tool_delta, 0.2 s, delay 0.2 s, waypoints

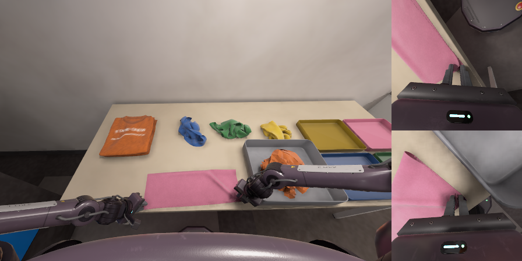R 220 738 192, -10 99 9, 74 14 -66, 9. L -251 739 150, 23 94 26, -61 34 -71, 16. Base. Head 0 50. Camera 758, 0 77 64, 100 0 0

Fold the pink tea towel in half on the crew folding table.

R499514498500500500519 L499511496500500500499 B500499500
